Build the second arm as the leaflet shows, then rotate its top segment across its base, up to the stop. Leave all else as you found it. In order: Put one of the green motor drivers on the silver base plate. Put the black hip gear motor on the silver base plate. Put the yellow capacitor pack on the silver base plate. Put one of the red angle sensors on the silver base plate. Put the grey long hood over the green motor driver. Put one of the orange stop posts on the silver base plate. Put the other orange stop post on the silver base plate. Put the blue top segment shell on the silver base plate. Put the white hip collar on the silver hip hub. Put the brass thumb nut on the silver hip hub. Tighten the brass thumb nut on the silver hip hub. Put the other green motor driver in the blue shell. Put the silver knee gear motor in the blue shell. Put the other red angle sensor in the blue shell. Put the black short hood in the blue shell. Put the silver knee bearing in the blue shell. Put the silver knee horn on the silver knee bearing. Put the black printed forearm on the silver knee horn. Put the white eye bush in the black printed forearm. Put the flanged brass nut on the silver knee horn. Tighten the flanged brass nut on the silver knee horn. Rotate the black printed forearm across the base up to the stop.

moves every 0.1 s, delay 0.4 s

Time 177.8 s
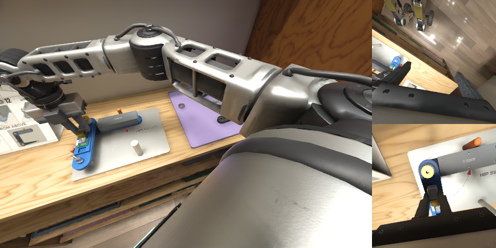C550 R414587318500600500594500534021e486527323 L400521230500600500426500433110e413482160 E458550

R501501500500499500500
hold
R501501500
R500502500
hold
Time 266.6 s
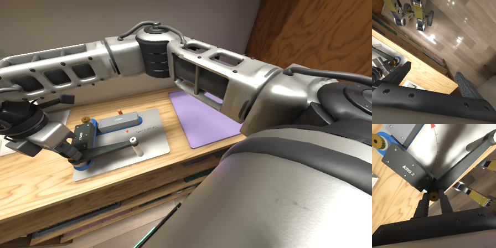C550 R423582293500600500597500476025e488527325 L400523230500600500426500433110e413482160 E458550

R500500500500477500500
R500500500500457500500
R500500500500448500500
R500500500500446500500
R500500500500446500500
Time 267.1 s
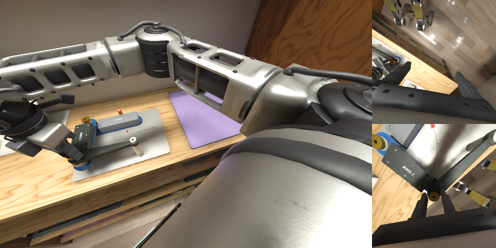C550 R423582293500600500598500482032e488527325 L400523230500600500426500433110e413482160 E458550

R500501500500446500500
R500501500500446500500
R500500500500446500500
R500500500500446500500
R500500500500446500500
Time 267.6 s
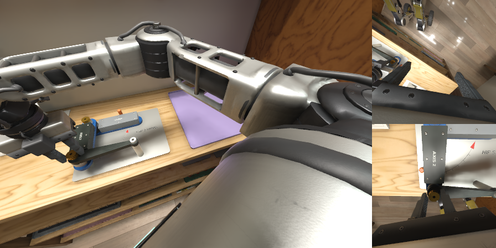C550 R423582293500600500571500570032e488527325 L400523230500600500426500433110e413482160 E458550

R500500500500446500500
R500500500500445500500
R500500500500445500500
R500500500500446500500
R500500500500446500500
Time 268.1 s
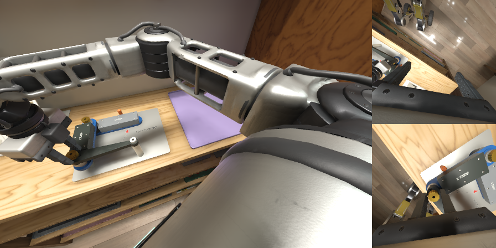C550 R423583293500600500479500598032e488527325 L400523230500600500426500433110e413482160 E458550

R500500500500446500500
R500500500500446500500
R500500500500446500500
R500500500500446500500
R500500500500446500500
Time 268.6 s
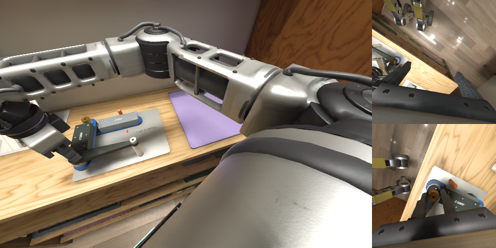C550 R423582293500600500406500534032e488527325 L400523230500600500426500433110e413482160 E458550

R500500500500446500500
R500500500500446500500
R500500500500446500500
R500500500501446500500
R500500500501445500500
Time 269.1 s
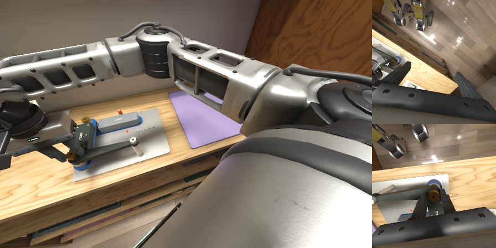C550 R423582293500600500420500440032e488527325 L400523230500600500426500433110e413482160 E458550

R500500500500449500500
R500500500500468499500
hold
R500500500500498500500
hold
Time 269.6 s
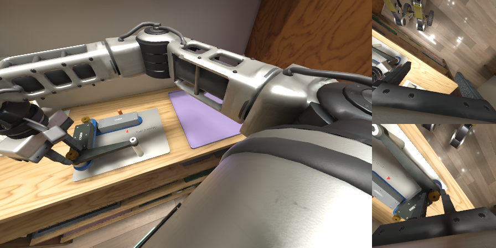C550 R423582293500600500508500400032e488527325 L400523230500600500426500433110e413482160 E458550

R500500500500500500468
R500500500500501500500
hold
hold
R500500500500512500500
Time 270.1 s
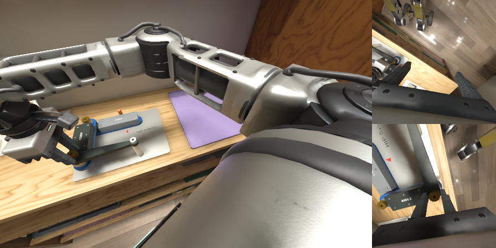C550 R423582293500600500527500404032e488527325 L400523230500600500426500433110e413482160 E458550

R500500500500533500500
R500500500500548500500
R500500500500554500500
R500500500500555500500
R500500500500554500500
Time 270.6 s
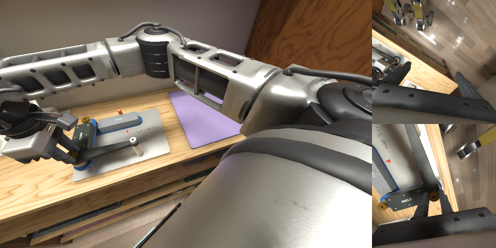C550 R423582293500600500514500401025e488527325 L400523230500600500426500433110e413482160 E458550

R500500500500554500500
R500500500500554500500
R500500500500554500500
R500500500500554500500
R500500500500554500500
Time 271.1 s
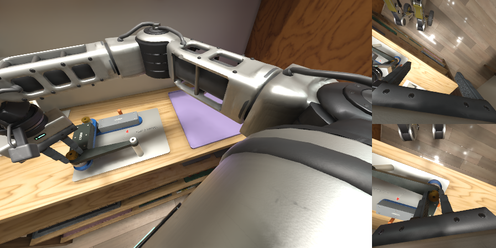C550 R423583293500600500425500434025e488527325 L400523230500600500426500433110e413482160 E458550

R500500500500554500500
R500500500500555500500
R500500500500555500500
R500500500500554500500
R500500500500554500500
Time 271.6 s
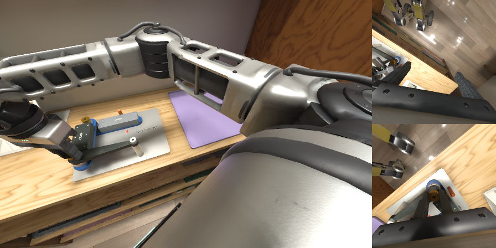C550 R423583293500600500404500528025e488527325 L400523230500600500426500433110e413482160 E458550

R500500500500554500500
R500500500500554500500
R500499500500554500500
R500499500500555500500
R500499500500555500500
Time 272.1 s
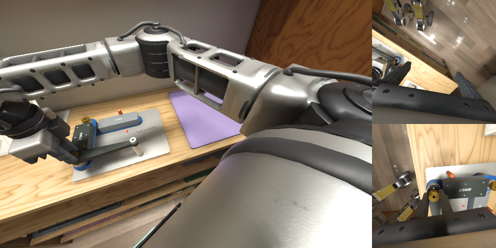C550 R423583293500600500463500593025e488527325 L400523230500600500426500433110e413482160 E458550

R500499500500554500500
R500499500500554500500
R500499500500554500500
R500499500500554500500
R500499500500554500500
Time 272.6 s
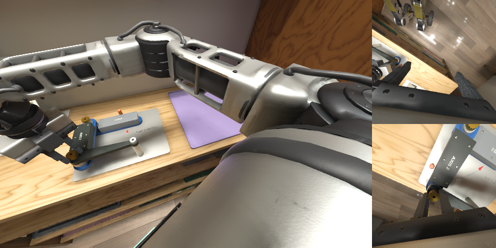C550 R423583293500600500566500575025e488527325 L400523230500600500426500433110e413482160 E458550

R500499500500543500500
R500499500500521500500
hold
hold
R500499500500500500500
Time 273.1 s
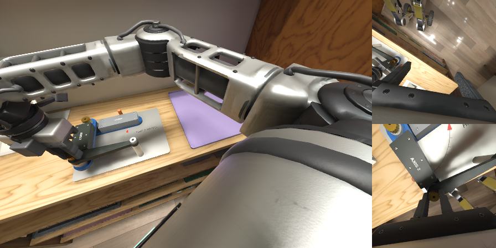C550 R423583293500600500599500486025e488527325 L400523230500600500426500433110e413482160 E458550

hold
R500499500500500500510
R500499500500500500507
hold
hold
R500501500500488500500
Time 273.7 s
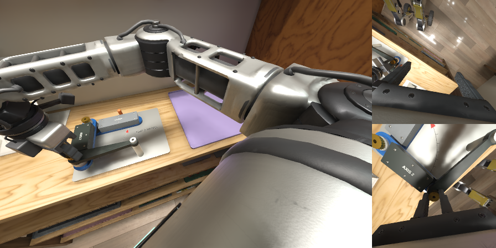C550 R423583293500600500597500476035e488526325 L400523230500600500426500433110e413482160 E458550

R500501500500467500500
R500500500500452500500
R500500500500447500500
R500500500500446500500
R500500500500445500500
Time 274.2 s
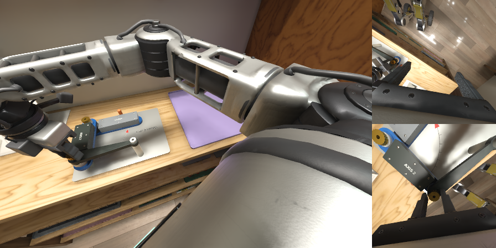C550 R423583293500600500600500498032e488527325 L400523230500600500426500433110e413482160 E458550

R500500500500445500500
R500500500500446500500
R500500500500446500500
R500500500500446500500
R501500500500446500500
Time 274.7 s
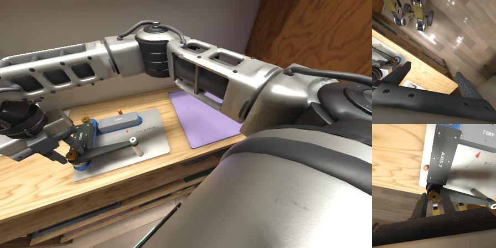C550 R423582293500600500556500583032e488527325 L400523230500600500426500433110e413482160 E458550

R501500500500446500500
R500500501500446500500
R500500501500446500500
R500500500500446500500
R500500500500445500500
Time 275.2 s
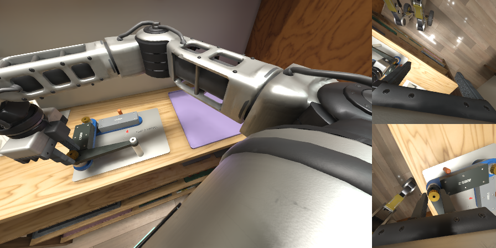C550 R423582293500600500460500592032e488527325 L400523230500600500426500433110e413482160 E458550

R500500500500445500500
R500500500500446500500
R500500500500446500500
R500500500500446500500
R500500500500446500500
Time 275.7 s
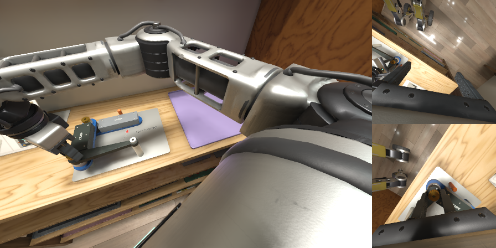C550 R423582293500600500403500525032e488527325 L400523230500600500426500433110e413482160 E458550

R500500500500446500500
R500500500500446500500
R500500500500446500500
R500500500500446500500
R500500500501446500500
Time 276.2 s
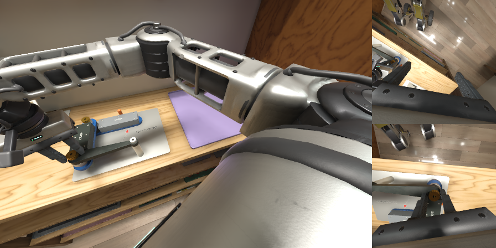C550 R423582293500600500434500425032e488527325 L400523230500600500426500433110e413482160 E458550

R500500500501458500500
R500500500500479500500
hold
hold
hold
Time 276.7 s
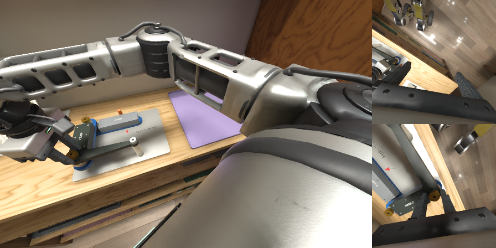C550 R423582293499600500522500402032e488527325 L400523230500600500426500433110e413482160 E458550

R500500500500500499468
hold
hold
hold
R500500500500512500500
R500500500501533500500
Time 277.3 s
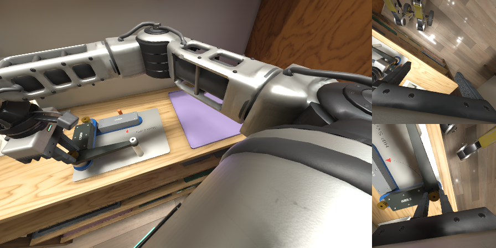C550 R423582293500600500527500404025e488527325 L400523230500600500426500433110e413482160 E458550

R500500500501549500500
R500500500500554500500
R500500501500554500500
R500500501500554500500
R500500501501554500500
R500500501501554500500
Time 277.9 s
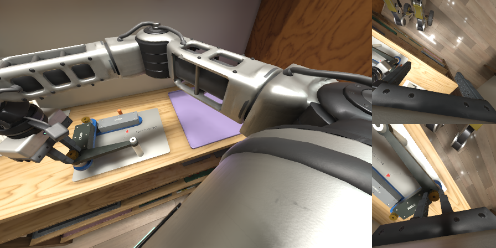C550 R423582293500600500485500401025e488527325 L400523230500600500426500433110e413482160 E458550

R500500501500554500500
R500500501500555500500
R500500501501555500500
R500500501501554500500
R500500501500554500500
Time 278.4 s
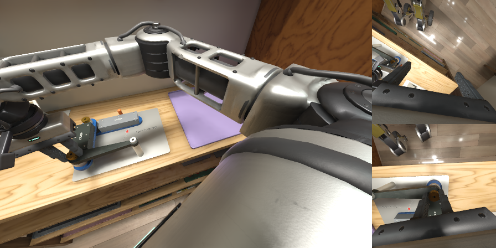C550 R423582293500600500405500468025e488527325 L400523230500600500426500433110e413482160 E458550

R500500501500554500500
R500500501500554500500
R500500500500554500500
R500500500501555500500
R500500500500555500500
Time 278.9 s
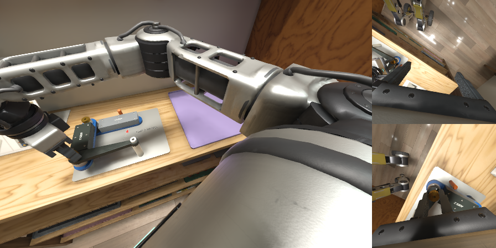C550 R423582293500600500423500563025e488527325 L400523230500600500426500433110e413482160 E458550

R500500500500554500500
R500500500500554500500
R500500500500554500500
R500500500500554500500
R500500500500554500500
